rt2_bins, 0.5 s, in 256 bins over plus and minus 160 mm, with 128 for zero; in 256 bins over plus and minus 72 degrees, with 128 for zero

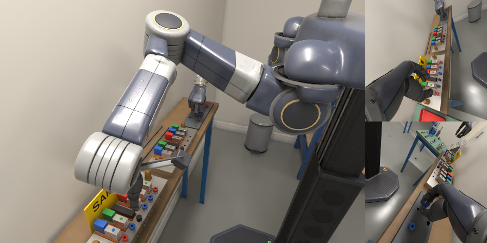R 413 -258 42, 0 0 -100, -9 100 0, 7, tips 16 34 124, 24 55 125, 6 56 125, -10 40 60, -21 40 55. L 368 394 180, 0 0 -100, -57 82 0, 27, tips 15 -26 124, 24 -67 125, 6 -67 125, -10 -40 66, -21 -39 59. Base. Camera 156 661 581, 30 -80 -52, -93 -36 2

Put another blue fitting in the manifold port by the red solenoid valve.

0 113 207 140 128 128 131 255 128 128 128 128 128 128 128 128 128 128 129 125 127 130 125 128 128 128 128 128 128 183 128 128 128 128 128 128 128 128 128 128 128 128 128 128 128 128 128 128
